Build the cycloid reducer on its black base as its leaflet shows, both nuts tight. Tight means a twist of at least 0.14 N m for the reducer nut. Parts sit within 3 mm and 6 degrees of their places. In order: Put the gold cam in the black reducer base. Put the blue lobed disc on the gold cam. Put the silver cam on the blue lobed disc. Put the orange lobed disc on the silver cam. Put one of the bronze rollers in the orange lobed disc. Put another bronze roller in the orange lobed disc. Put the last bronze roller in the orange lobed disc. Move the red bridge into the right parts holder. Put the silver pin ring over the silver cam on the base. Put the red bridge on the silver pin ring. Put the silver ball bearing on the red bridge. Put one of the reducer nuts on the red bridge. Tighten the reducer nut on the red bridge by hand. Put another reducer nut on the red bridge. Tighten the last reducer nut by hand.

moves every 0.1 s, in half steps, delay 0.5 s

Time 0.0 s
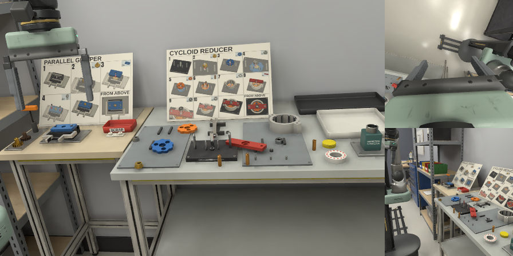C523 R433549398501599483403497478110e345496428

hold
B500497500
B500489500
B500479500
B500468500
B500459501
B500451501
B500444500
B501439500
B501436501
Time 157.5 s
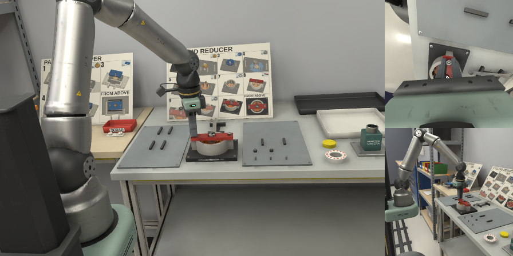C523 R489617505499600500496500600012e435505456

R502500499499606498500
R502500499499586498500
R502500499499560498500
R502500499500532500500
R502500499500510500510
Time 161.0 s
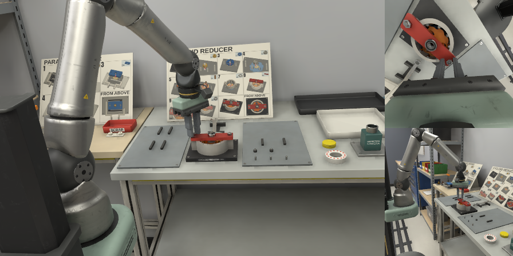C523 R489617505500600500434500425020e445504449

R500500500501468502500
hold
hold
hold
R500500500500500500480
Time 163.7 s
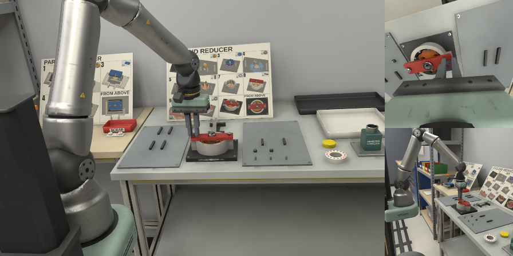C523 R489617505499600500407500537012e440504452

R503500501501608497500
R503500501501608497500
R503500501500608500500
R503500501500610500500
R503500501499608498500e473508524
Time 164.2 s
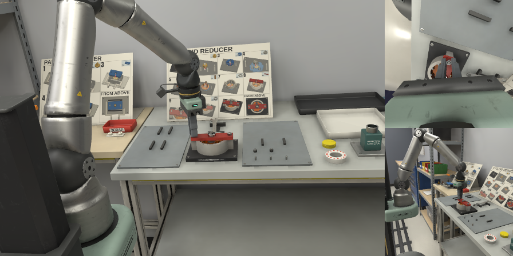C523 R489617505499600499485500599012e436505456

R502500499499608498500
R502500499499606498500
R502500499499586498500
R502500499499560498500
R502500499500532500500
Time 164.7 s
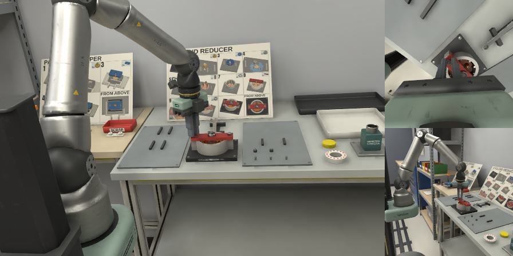C523 R489617505499600500579501562012e432506460

R502500499500510500510
R502500499500500500508
hold
hold
R498500501500492500500
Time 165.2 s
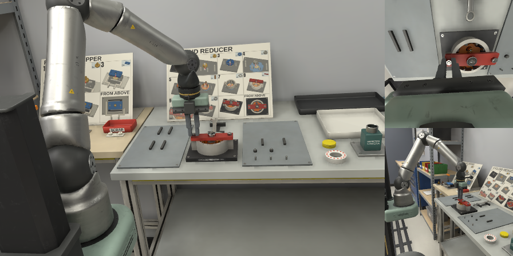C523 R489617506500600500599500488012e425509466

R500500500500454500500
R500500500500412500500
R502500499500394500500
R500500500500392500500
R499500498500392500500
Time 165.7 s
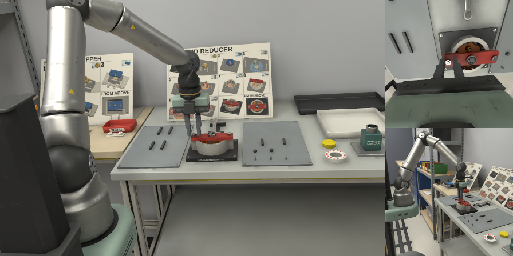C523 R490617505499600500599500487020e425509466

R500500500500392500500
R500500500500392500500
R500500500500392500500
R500500500500392500500
R500500500500392500500
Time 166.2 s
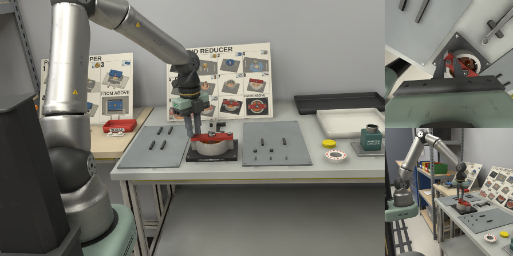C523 R490617505500600500581500559020e430507461

R500500500500390500500
R500500500498390501500
R500500500498392501500
R500500500500392500500
R500500500500392500500
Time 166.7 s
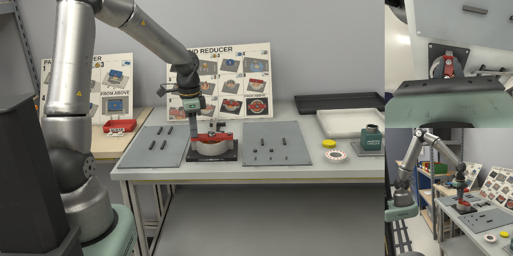C523 R490618505500600500479500598020e436505456

R500500500500392500500
R500500500500392500500
R499500498500392500500
R500500500498392501500
R500500500500392500500
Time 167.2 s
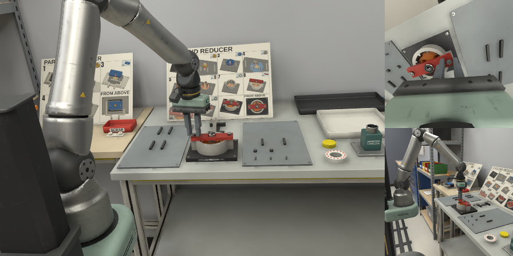C523 R490617505500600500408500540020e440504453

R500500500500392500500
R500500500500392500500
R500500500500392500500
R500500500500396500500
R500500500500414500500
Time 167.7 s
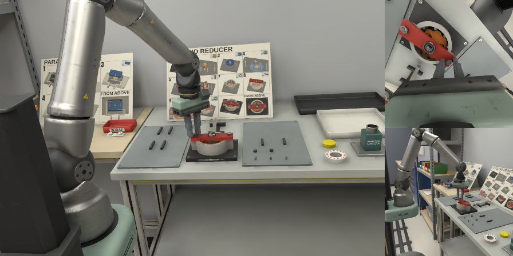C523 R490617505500600499420500440020e444504450

R500500500500440500500
R500500500500468500500
hold
hold
R500500500500502500480
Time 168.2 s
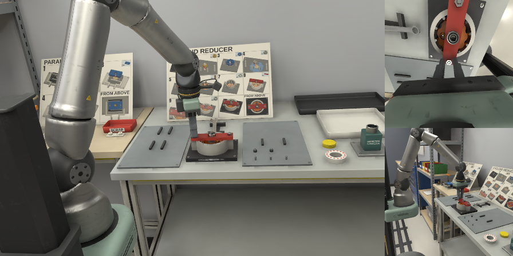C523 R490617505500600500518500402020e448504447

hold
hold
hold
hold
hold
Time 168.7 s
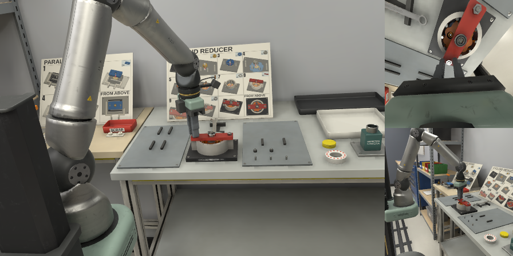C523 R490617505500600500538500408020e449504446

R500500500500546500500
R500500500500592500500
R500500500500606500500
R500500500500608500500
R500500500500610500500
R501500502500608500500
R501500502500608500500
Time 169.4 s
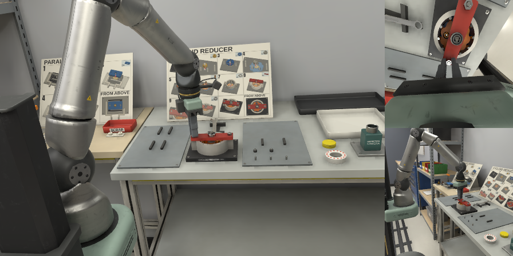C523 R490617505500600500524500403012e448504446

R501500502500608500500
R501500502500608500500
R501500502500608500500e479502515
R501500502502608499500
R501500502499608498500
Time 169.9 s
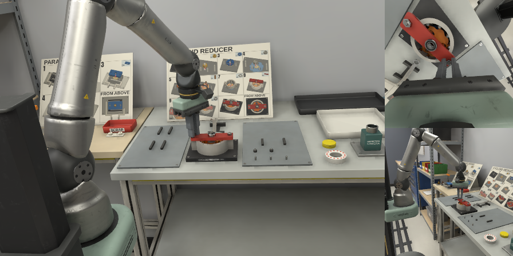C523 R489618505500600500421500438012e445504449

R501500502499608498500
R501500502500610500500
R503500501502610499500
R503500501502608499500
R503500501501608497500
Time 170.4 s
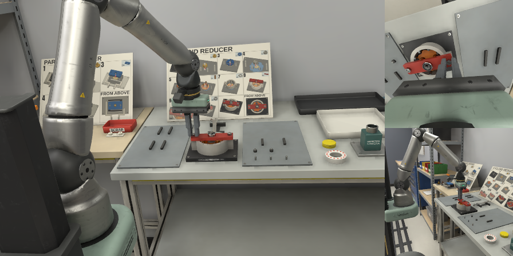C523 R489618505500600500407500537012e440504452

R503500501499608498500
R503500501500608500500
R503500501500608500500
R503500501499608498500
R503500501499608498500
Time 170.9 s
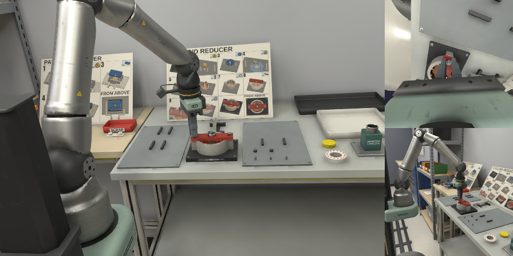C523 R489618505499600500486500599012e436505456

R502500499501610497500
R502500499501606497500
R502500499500586500500
R502500499500560500500
R502500499499532498500
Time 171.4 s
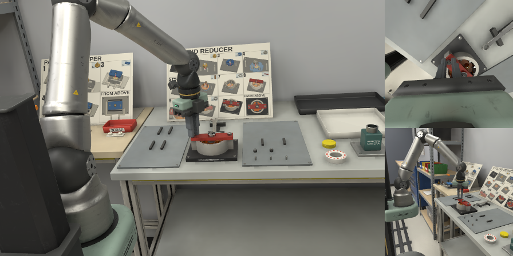C523 R489618505499600499578501562012e431507461

R502500499499510498510
R502500499500500500508
hold
hold
R498500501500492500500
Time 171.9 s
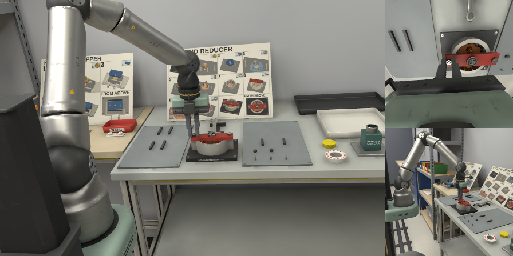C523 R489618505500600500599500488012e426509465

R500500500500454500500
R500500500500412500500
R500500500500394500500
R500498500500392500500
R500500500500392500500
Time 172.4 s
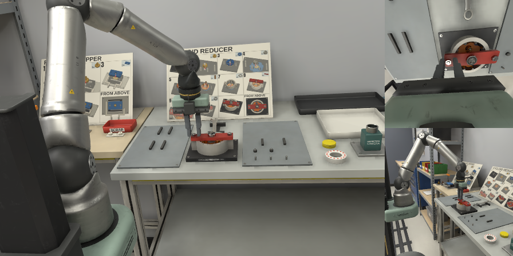C523 R490618505500600500599500488020e426509466

R500500500500392500500
R500500500500392500500
R500500500500392500500
R500500500500392500500
R500500500500392500500
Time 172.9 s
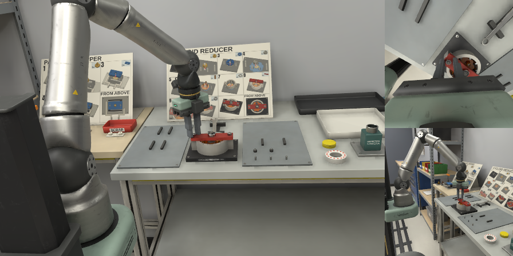C523 R490618505500600500574500568020e431507461

R500500500500392500500
R500500500498392501500
R500500500498392501500
R500500500500392500500
R500500500500392500500
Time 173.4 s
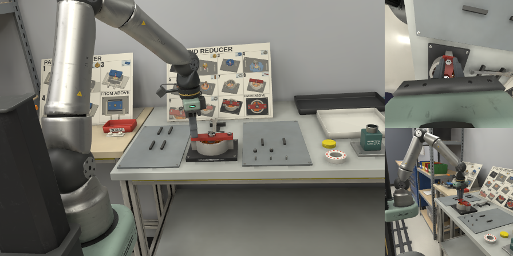C523 R489618505500600500478500598020e436505456

R500500500500392500500
R500500500500390500500
R499500498500390500500
R500500500500392500500
R500500500500392500500
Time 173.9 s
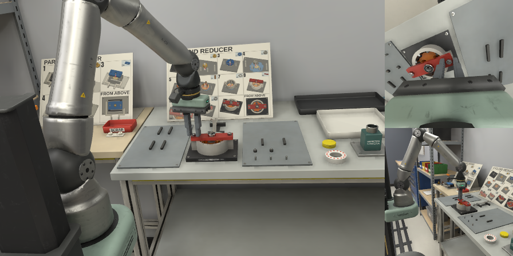C523 R489618505500600500405500531020e440504453

R500500500500392500500
R500500500498392501500
R500500500498392501500
R500500500500396500500
R502500499500414500500
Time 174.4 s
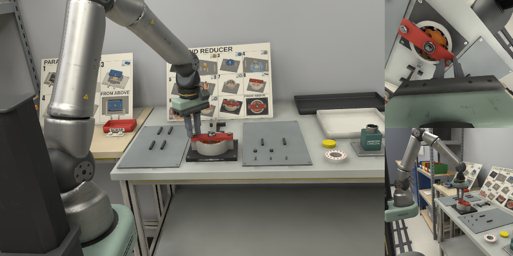C523 R489618505500600500426500433020e444504449

R500500500501438502500
R500500500501468502500
hold
hold
R500500500500500500480
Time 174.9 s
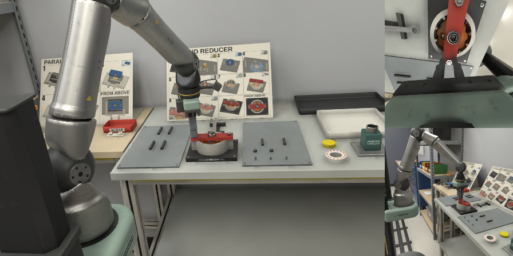C523 R489618505500600499518499402020e448504447

hold
hold
hold
hold
hold
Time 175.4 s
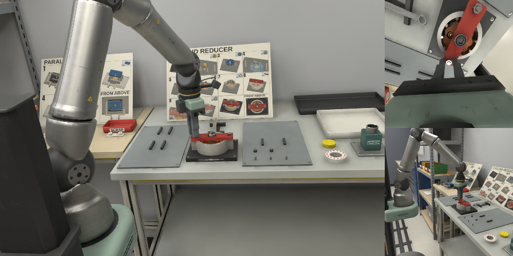C523 R489618505499600500538500408018e449504446

R500500500500548500500
R500500500500594500500
R500500500499606498500
R500500500499608498500
R500500500500610500500
R501500502500608500500
R501500502500608500500
R501500502500608500500
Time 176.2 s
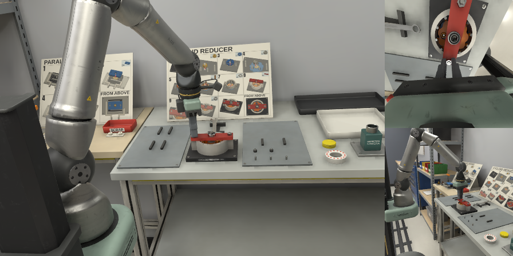C523 R489618505499600500504500400012e448504447

R501500502500608500500e480500517
R501500502499610498500
R501500502499610498500
R501500502502608499500
R501500502502608499500
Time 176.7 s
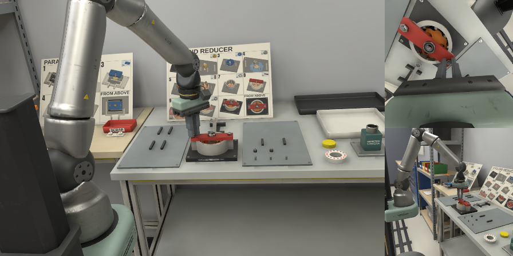C523 R489618505500600500416499446012e444504449

R501500502500608500500
R501500502500608500500
R503500501500608500500
R503500501499608498500
R503500501499608498500
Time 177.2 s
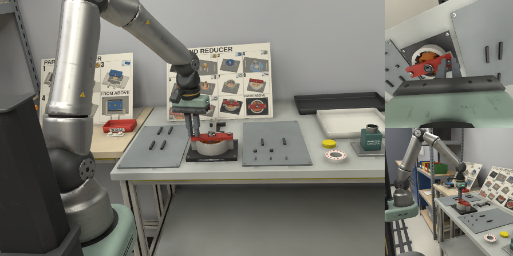C523 R489618505500600500411500547012e440504453

R503500501499610498500
R503500501501610497500
R503500501501608497500
R503500501500606500500
R503500501500590500500
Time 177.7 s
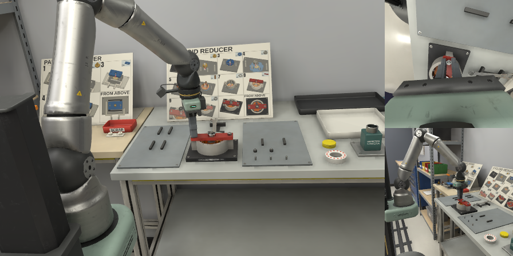C523 R489618505499600500485500599012e435505457

R502500499499568498500
R502500499501538497500
hold
R502500499500504500500
hold
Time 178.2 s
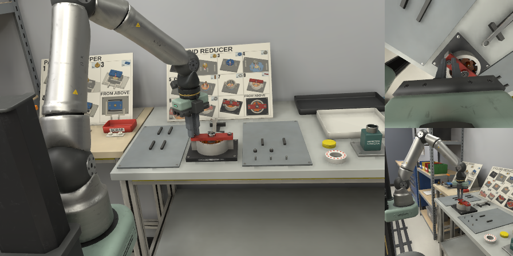C523 R489618505499600500584501554012e430507462

R502500499500502500511
hold
hold
hold
hold
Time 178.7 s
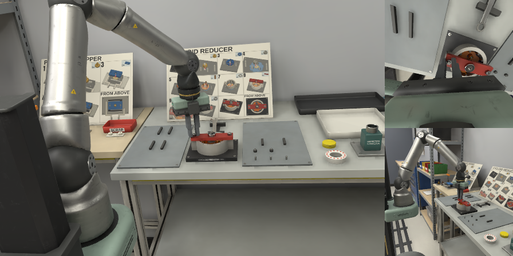C523 R489618505500600500597500525012e428507463

hold
hold
hold
R498500501
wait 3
R500482500
R500460500502500499522
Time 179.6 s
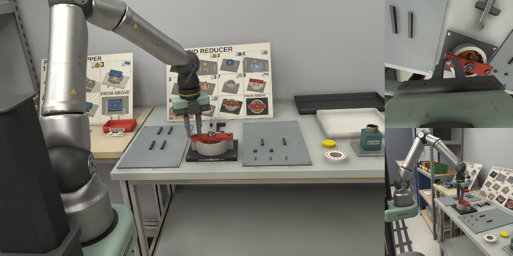C523 R490618505500600500597500525023e428508463

R498438497509500492500
R497424495519500486539
R495418492524500482500
R496420493523500481515
R495434496521500485500
R497450495517500489504
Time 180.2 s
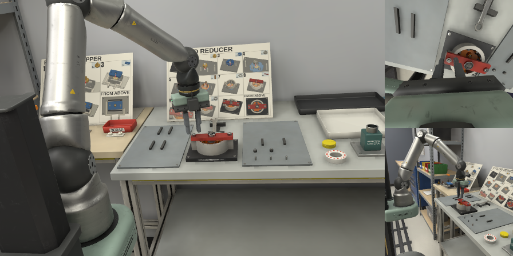C523 R489614505500600500597500525032e427506461

R499466498509500492500
R497480499506500494500
R498492501
hold
hold
